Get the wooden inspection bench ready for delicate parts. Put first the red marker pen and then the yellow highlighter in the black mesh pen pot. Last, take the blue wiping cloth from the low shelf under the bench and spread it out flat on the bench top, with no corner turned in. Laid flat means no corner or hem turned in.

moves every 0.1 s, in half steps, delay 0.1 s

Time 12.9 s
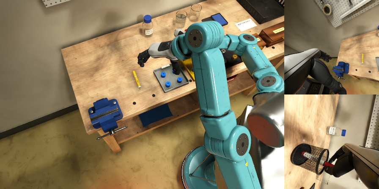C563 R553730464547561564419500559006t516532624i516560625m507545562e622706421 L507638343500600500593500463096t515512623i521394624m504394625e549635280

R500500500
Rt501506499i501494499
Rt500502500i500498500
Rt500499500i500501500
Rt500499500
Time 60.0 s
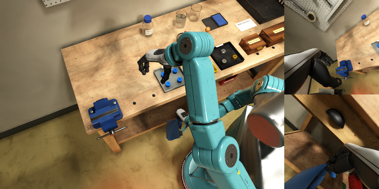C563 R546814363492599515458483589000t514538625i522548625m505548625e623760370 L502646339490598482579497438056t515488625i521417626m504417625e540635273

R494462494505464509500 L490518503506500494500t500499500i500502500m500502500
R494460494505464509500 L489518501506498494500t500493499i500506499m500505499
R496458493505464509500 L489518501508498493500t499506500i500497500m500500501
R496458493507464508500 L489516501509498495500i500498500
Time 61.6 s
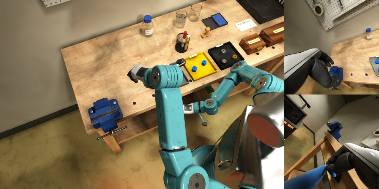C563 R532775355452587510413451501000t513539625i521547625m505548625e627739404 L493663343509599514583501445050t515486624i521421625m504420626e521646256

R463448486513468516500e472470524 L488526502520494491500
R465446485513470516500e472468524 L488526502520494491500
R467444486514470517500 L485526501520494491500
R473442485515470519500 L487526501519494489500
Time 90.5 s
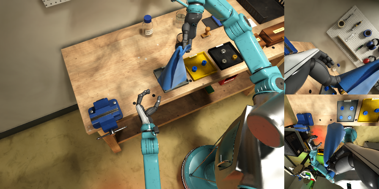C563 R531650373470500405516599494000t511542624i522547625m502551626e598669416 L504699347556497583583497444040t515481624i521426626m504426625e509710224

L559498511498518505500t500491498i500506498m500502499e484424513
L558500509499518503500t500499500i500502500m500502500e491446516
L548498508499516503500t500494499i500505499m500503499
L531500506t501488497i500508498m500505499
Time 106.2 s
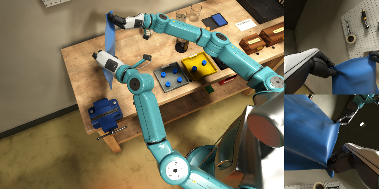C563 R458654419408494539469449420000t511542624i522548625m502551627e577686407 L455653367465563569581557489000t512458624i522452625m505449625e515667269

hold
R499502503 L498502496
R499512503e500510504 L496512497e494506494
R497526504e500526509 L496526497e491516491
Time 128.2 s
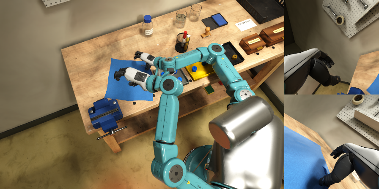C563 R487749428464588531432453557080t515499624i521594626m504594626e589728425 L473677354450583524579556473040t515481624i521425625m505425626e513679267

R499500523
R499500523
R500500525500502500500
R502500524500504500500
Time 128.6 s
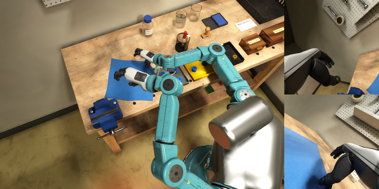C563 R487749433465588531433453558080t515499624i521594626m504594626e590728426 L473677354450583524579556473040t515481624i521425625m505425626e513679267

R505502522
R510500522500502500500
R513500520e516492505
R517500518
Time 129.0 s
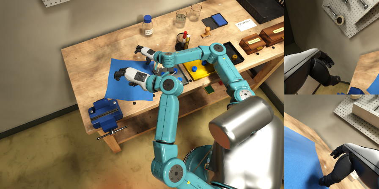C563 R488749438466588532435453559080t515499624i521594626m504594626e592728426 L473677354450583524579556473040t515481624i521425625m505425626e513679267

R518500515499502498500
R519500514
R519500514
R521500514
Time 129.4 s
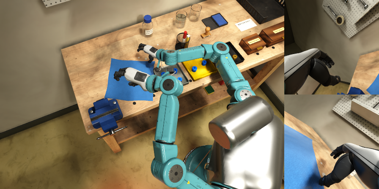C563 R492749441467589532435454560080t515499624i521594626m504594626e596727427 L473677354450583524579556473040t515481624i521425625m505425626e513679267

R519500514499502498500
R519500514
R519500514
R519500514498502501500
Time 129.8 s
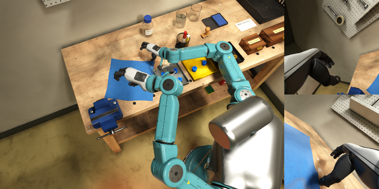C563 R497749445468589532435455561080t515499624i521594626m504594626e600727428 L473677354450583524579556473040t515481624i521425625m505425626e513679267

R519500514497502499500
R519500514
R519492514
R518482515499502498500
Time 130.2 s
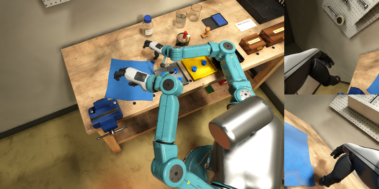C563 R501749448468590531435456562080t515499624i521594626m504594626e604726429 L473677354450583524579556473040t515481624i521425625m505425626e513679267

R509466513498502496500
R504454511498500496500
R503452510496500497500
R503456510496500497500
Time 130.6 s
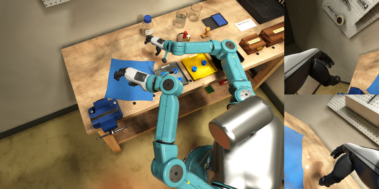C563 R503741450470591530435458563080t515499624i521594626m504594626e605724429 L473677354450583524579556473040t515481624i521425625m505425626e513679267

R500474504
hold
hold
hold
R477504492t500506500i500496500m500495500
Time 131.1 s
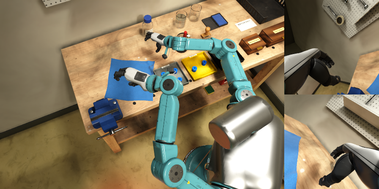C563 R503736451471591529434459564080t515499624i521594626m504594626e604723429 L473677354450583524579556473040t515481624i521425625m505425626e513679267

R454508482t500512500i500490500m500489500e458494494
R442510477t500512500i500489500m500488500
R442508477t500512500i500490500m500488500
R442510477t500511500i500489500m500488500
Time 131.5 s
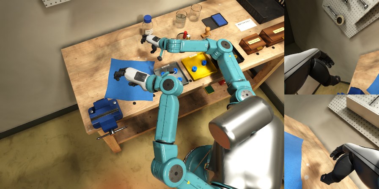C563 R495737448471591529434459564061t515509624i521585626m504584626e596722427 L473677354450583524579556473040t515481624i521425625m505425626e513679267

R440510478t500510500i500488500m500488500
R442510477t500509500i500488500m500493500
R442510477t500508500i500493500m500494500
R442512477t500502499i500496499m500497499
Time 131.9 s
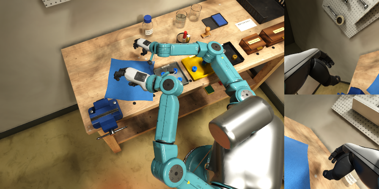C563 R482740443471591528434460564035t515521624i521571626m504571626e584722423 L473677354450583524579556473040t515481624i521425625m505425626e513679267

R445516478t501513497i499489497m500492498
R456522483t500502500i500499500m500499500
R470530487t500508499i500495499m500498500
R483536493t499496501i500505501m500502501e489510492
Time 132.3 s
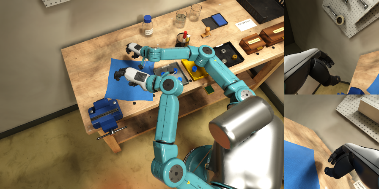C563 R471743439471591528434460564018t516531623i521562624m504564624e573724418 L473677354450583524579556473040t515481624i521425625m505425626e513679267

R491536496e496510497
R494532497e499512498
R496526497m500501500
R499520498
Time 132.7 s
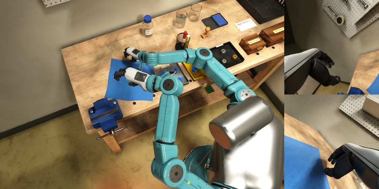C563 R468751438471591529434459564024t515527624i521566625m504566625e571726417 L473677354450583524579556473040t515481624i521425625m505425626e513679267

R500514500
hold
Rt500499501
hold
hold
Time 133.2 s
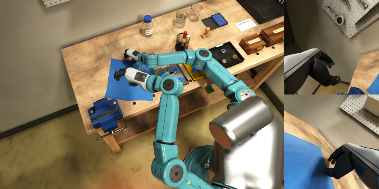C563 R468753437471591529435459564024t515528624i521567625m504567625e571727417 L474677354450583524579556473040t515481624i521425625m505425626e513679267

R495506512t500498501
R490506524503500501500t500497501
R489506529504500503500
R490506531
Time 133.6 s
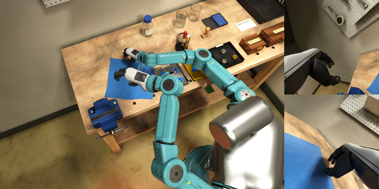C563 R467753440470591529435458563024t515528625i521567625m504567625e570727416 L474677353450583524579556473040t515481624i521425625m505425626e513679267

R491506534504500503500t500496500
R493506538505500504500
R497506545505502504500
R499506553505502504500
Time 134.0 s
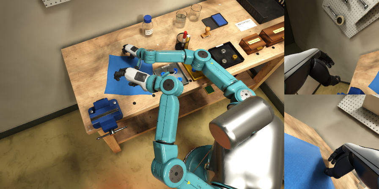C563 R465753447468589531436455562024t516527624i521567625m504567625e569728416 L474677353450583524579556473040t515481624i521425625m505425626e513679267

R501506556505500504500t498496501
R504506557505500504500
R504506557505500504500
R503506555505500504500
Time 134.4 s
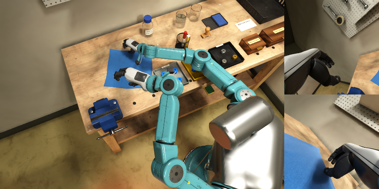C563 R465753459465587534438451561025t516527624i521567625m504567625e569729416 L474677353450583524579556473040t515481624i521425625m505425626e513679267

R503506555505500504500t498496501
R504506557505502504500
R502506554505502504500
R502506545506500503500t497496500
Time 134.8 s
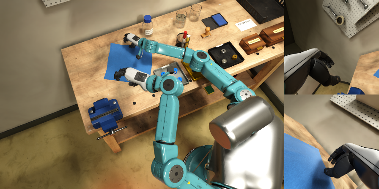C563 R466752470462585537439447560025t516527625i521567625m504567625e568729415 L474677353450583524579556473040t515481624i521425625m505425626e513679267

R502506529
hold
hold
hold
R501482502t499492501i500503500m500503500
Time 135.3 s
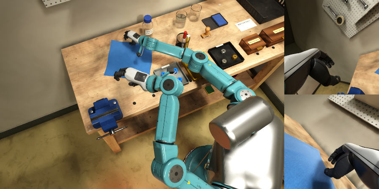C563 R466752475461584538440445558025t515527624i521567625m504567625e566729413 L474677353450583524579556473040t515481624i521425625m505425626e513679267

R504458498t499485500i500509500m500509500e506472506
R512440489497502499500t500485500i500514500m500514500
R526438481494504497500t501486499i500517500m500517500
R544442469490506494500t501490500i500514500m500514500
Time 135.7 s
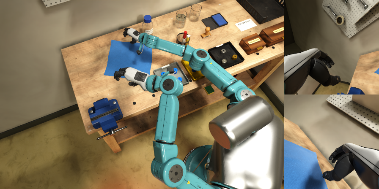C563 R467745474462584538440446559046t514514625i521575625m504575625e568724415 L473677354450583524579556473040t515481624i521425625m505425626e513679267

R563448456488508491500t501494500
R573448451487508489500
R575450450487508489500
R572450449486510487500e545470516
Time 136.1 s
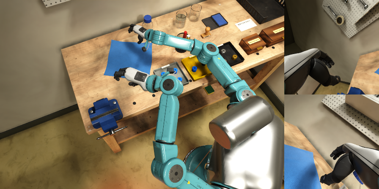C563 R479733465468589533441454566070t515504624i521589625m504589625e579720421 L474677354450583524579556473040t515481624i521425625m505425626e513679267

R573450451486510487500e541468512
R575450450486510487500
R575450450486510487500
R572450449486508487500
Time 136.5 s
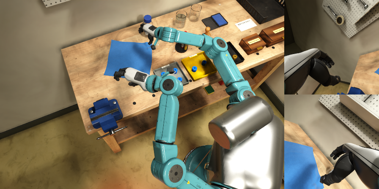C563 R496723454478594527443465574070t515504624i521589625m504589625e589714425 L473677354450583524579556473040t515481624i521425625m505425626e513679267

R569454451487508489500
R559462461488508491500
R542472472491506491500
R521486484
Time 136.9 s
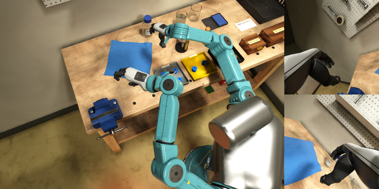C563 R511713443486597519445476580070t515504624i521589625m504589625e593709425 L474677354450583524579556473040t515481624i521425625m505425626e513679267

hold
R500498500
hold
hold
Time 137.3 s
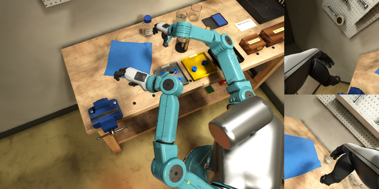C563 R514711441488598518446479581070t515504624i521589625m504589625e593708425 L473677354450583524579556473040t515481624i521425625m505425626e513679267

hold
hold
hold
hold
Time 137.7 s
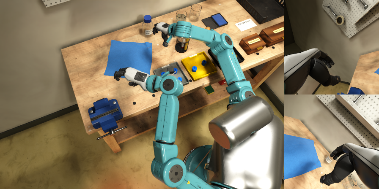C563 R514711441488598517446479581070t515504624i521589625m504589625e593708425 L473677354450583524579556473040t515481624i521425625m505425626e513679267

hold
hold
hold
hold
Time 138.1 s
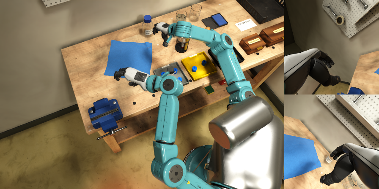C563 R514711441488598518446479581070t515504624i521589625m504589625e593708425 L473677354450583524579556473040t515481624i521425625m505425626e513679267

done
